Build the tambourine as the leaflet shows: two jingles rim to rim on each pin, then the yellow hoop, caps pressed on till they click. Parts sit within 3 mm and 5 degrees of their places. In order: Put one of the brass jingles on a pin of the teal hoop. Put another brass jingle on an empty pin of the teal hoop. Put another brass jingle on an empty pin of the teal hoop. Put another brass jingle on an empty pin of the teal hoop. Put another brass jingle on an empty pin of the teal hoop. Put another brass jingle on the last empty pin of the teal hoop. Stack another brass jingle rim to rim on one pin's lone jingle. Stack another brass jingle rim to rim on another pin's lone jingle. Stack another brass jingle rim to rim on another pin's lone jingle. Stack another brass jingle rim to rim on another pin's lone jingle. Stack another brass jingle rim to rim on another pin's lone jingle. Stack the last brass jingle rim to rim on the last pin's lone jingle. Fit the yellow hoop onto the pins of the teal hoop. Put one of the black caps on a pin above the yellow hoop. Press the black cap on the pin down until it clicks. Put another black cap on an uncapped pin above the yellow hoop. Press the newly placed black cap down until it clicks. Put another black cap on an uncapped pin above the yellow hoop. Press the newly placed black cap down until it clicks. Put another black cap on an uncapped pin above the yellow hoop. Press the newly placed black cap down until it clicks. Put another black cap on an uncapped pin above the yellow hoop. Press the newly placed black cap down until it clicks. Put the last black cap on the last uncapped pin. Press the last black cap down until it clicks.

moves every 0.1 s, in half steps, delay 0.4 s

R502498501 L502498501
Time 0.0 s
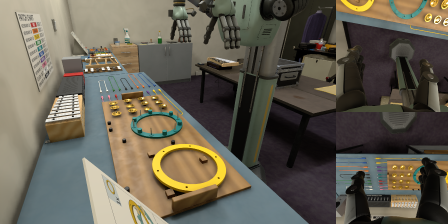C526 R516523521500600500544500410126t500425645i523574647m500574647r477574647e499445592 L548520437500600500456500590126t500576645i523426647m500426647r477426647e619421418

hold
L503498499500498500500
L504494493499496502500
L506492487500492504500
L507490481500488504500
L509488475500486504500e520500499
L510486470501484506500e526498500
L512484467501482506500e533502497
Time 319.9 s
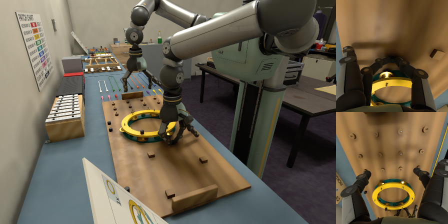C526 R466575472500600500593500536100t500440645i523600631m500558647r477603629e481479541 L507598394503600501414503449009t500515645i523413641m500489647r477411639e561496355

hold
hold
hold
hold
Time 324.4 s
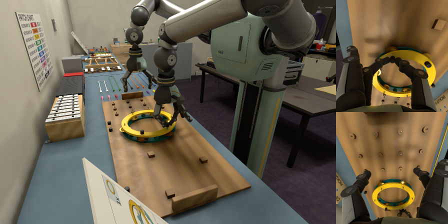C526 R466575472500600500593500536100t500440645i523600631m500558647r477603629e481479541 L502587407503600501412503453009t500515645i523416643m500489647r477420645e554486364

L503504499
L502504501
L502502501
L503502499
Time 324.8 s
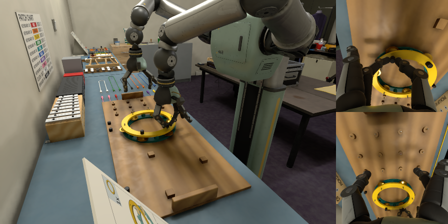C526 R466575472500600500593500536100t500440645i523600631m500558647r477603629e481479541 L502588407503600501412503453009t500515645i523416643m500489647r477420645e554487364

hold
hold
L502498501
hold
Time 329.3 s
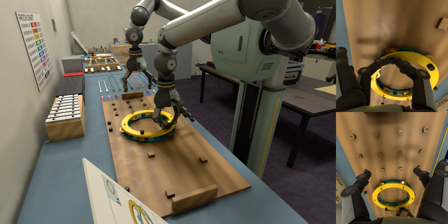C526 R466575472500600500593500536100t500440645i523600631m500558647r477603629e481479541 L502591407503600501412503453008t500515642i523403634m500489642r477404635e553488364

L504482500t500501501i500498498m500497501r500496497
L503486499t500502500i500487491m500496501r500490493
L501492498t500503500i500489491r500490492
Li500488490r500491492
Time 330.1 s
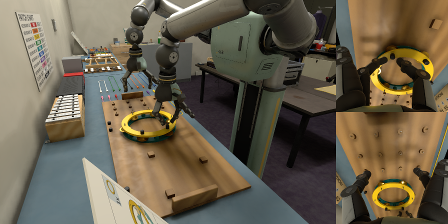C526 R466575472500600500593500536100t500440645i523600631m500558647r477603629e481479541 L502585407501600500411501454020t500520645i523402633m500482646r477402633e555485364

Lt500497500m500503500
Lt500496500m500505500
Lt500496500
Lt500496500m500505500
Lt500496500m500505500
Lt500496500m500505500
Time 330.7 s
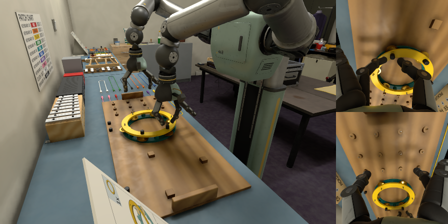C526 R466575472500600500593500536100t500440645i523600631m500558647r477603629e481479541 L502585407501600500411501453022t500521645i523397629m500481647r477398629e555485364

Lt500496500m500505500
Lt500496500m500505500
Lt500496500m500505500
Lt500496500m500505500
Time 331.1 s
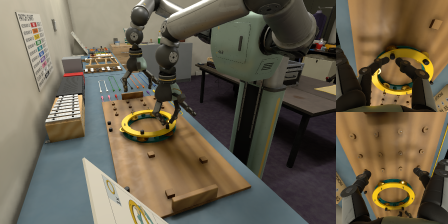C526 R466575472500600500593500536100t500440645i523600631m500558647r477603629e481479541 L502585407501600500411501453012t500517645i523397629m500487647r477398629e555485364

Lt500496500
Lt500496500
Lt500495500
Lt500497499m500507497
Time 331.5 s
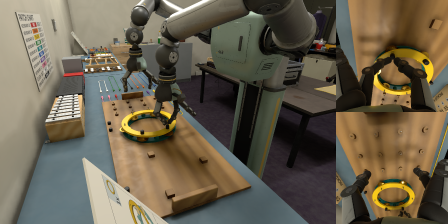C526 R466575472500600500593500536100t500440645i523600631m500558647r477603629e481479541 L502585407501600500411501453002t500512645i523397629m500493647r477398629e555485364

Lt500488494i500503502m500521489r500501502
Lt500478487i500505505m500535476r500503503
Lt500471481i500507506m500541466r500506505
Li500506505r500506505
L502500501t500473482i500506505r500506505
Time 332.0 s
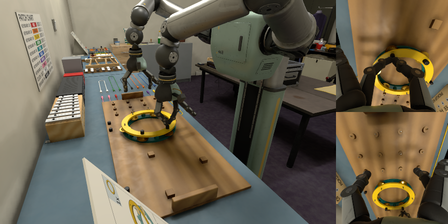C526 R466575472500600500593500536100t500440645i523600631m500558647r477603629e481479541 L502585407501600500411501453000t500509645i523397629m500495647r477398629e555485364

L502502501i500506505r500506505
L503504499i500506505r500507505
L503504499t500474483r500507504
L503504499r500507504
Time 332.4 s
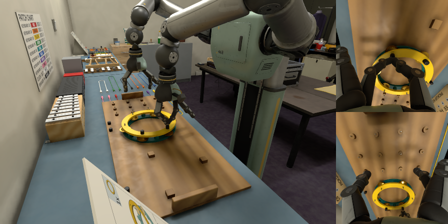C526 R466575472500600500593500536100t500440645i523600631m500558647r477603629e481479541 L502585407501600500411501453000t500507644i523404635m500496646r477403633e555485364

L503506499r500507504
L503506499r500507504
L501510498r500507504
L501512498r500506503
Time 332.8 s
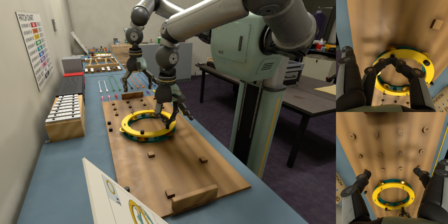C526 R466575472500600500593500536100t500440645i523600631m500558647r477603629e481479541 L502586407501600500411501453000t500507643i523411640m500496646r477411639e555486364

Lr500505502
L502512501m500540468
hold
hold
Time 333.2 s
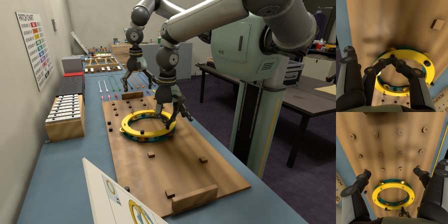C526 R466575472500600500593500536100t500440645i523600631m500558647r477603629e481479541 L502587407501600500411501453000t500507643i523413641m500496646r477418643e554486364

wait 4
L502510501
L501506498
L500502500
L502498501
L502494501
L503492499
Lm500541467
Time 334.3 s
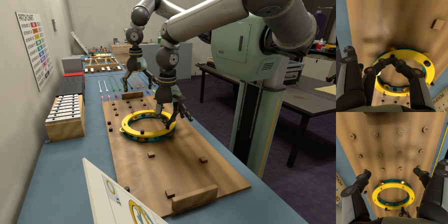C526 R466575472500600500593500536100t500440645i523600631m500558647r477603629e481479541 L502587407501600500411501453000t500507643i523413641m500496646r477422645e554487364

hold
L502498501
hold
Lm500540468
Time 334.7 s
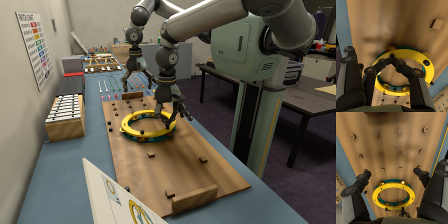C526 R466575472500600500593500536100t500440645i523600631m500558647r477603629e481479541 L502586407501600500411501453000t500507643i523413641m500496646r477422645e555486364

Lt500483490i500496497m500529479r500493497
Lt500501498i500489492m500505494r500483491
Lt500514501m500486500r500481489
Lt500515502m500484501r500484490
Lt500513502m500485502r500490492
Li500496496r500493494
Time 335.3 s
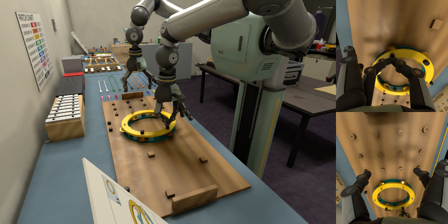C526 R466575472500600500593500536100t500440645i523600631m500558647r477603629e481479541 L502586407501600500411501453000t500507643i523413641m500496646r477422645e555486364

Li500496496
hold
Lr500496497
hold
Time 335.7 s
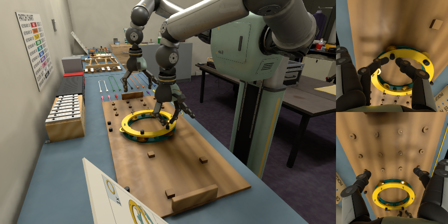C526 R466575472500600500593500536100t500440645i523600631m500558647r477603629e481479541 L502586407501600500411501453018t500519645i523403634m500483646r477401633e555486364

Li500496497r500498498
hold
hold
L503500499i500496496e499496502
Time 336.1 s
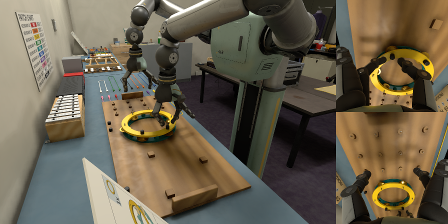C526 R466575472500600500593500536100t500440645i523600631m500558647r477603629e481479541 L502586407501600500411501453025t500522645i523403634m500480647r477399631e555486364

L503504499i500496497
L502508501
L502510501
L502510501
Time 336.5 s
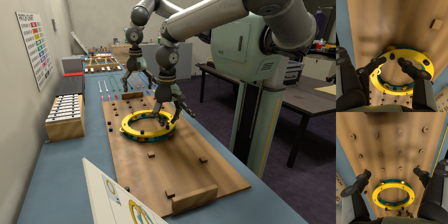C526 R466575472500600500593500536100t500440645i523600631m500558647r477603629e481479541 L502586407501600500411501453025t500522645i523401632m500480647r477397629e555486364

L502510501
L502510501
L502506501
L503502499
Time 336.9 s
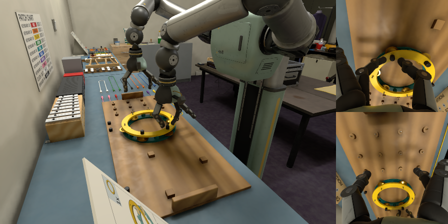C526 R466575472500600500593500536100t500440645i523600631m500558647r477603629e481479541 L502588407501600500411501453025t500522645i523398630m500480647r477397629e554486364

hold
hold
hold
hold
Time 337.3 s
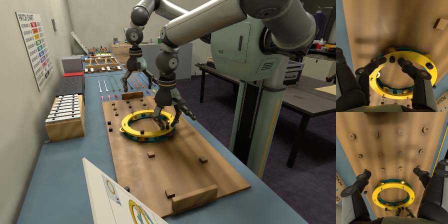C526 R466575472500600500593500536100t500440645i523600631m500558647r477603629e481479541 L502590407501600500411501453025t500522645i523397629m500480647r477397629e554487364

Lt500496500m500503500
Lt500495500m500505500
Lt500495500
Lt500495500m500505500
Lt500495500m500505500
Lt500495500m500505500
Lt500495500m500505500
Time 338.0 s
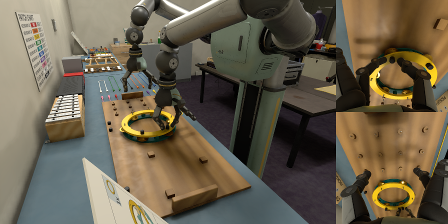C526 R466575472500600500593500536100t500440645i523600631m500558647r477603629e481479541 L502590407501600500411501453021t500520645i523397629m500481647r477397629e554488364

Lt500499499m500502499
Lt500496498i500503502m500507497r500503502
Lt500494497i500506505m500509496r500506505
Li500506505r500506505
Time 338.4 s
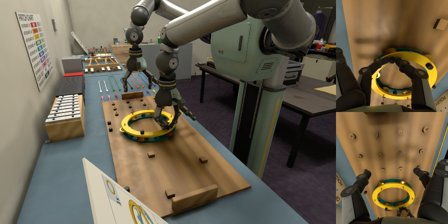C526 R466575472500600500593500536100t500440645i523600631m500558647r477603629e481479541 L502590407501600500411501453011t500516645i523397629m500486647r477397629e554487364

Li500506505r500506505
Li500506505r500506505
Li500507505r500507505
Li500507504r500507504
L502498501i500506504r500506504
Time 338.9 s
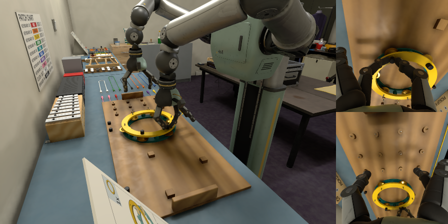C526 R466575472500600500593500536100t500440645i523600631m500558647r477603629e481479541 L502590407501600500411501453009t500515645i523402633m500488646r477402633e554488364

L502496501i500506504r500507504
L503494499i500507504r500506504
L503492499i500504502
hold
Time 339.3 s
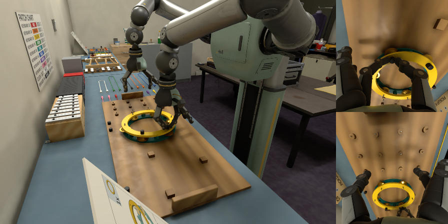C526 R466575472500600500593500536100t500440645i523600631m500558647r477603629e481479541 L502590407501600500411501453009t500515645i523411639m500488646r477410639e554488364

Li500501500
hold
hold
hold
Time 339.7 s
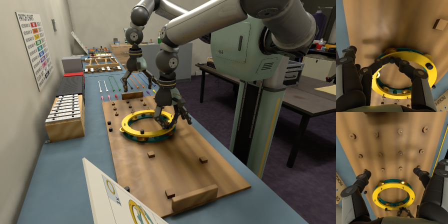C526 R466575472500600500593500536100t500440645i523600631m500558647r477603629e481479541 L502589407501600500411501454009t500515645i523417643m500488646r477416643e554487364

hold
L502498501
L502500501
L502502501
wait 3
Lt500497499m500504498
Lt500499500m500501500
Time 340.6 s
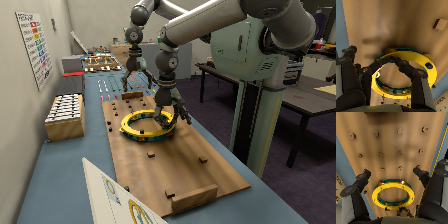C526 R466575472500600500593500536100t500440645i523600631m500558647r477603629e481479541 L502590407501600500412501453009t500515645i523418643m500488646r477417643e554487364

Lt500501500m500499500
Lt500501500
Lt500502500m500499500
Lm500499500
Lt500505500i500499499m500495500r500499499
Lt500506500i500490494m500493500r500490494
Li500488493r500487492
Li500488493r500487491
Li500490493r500491493
Li500491493
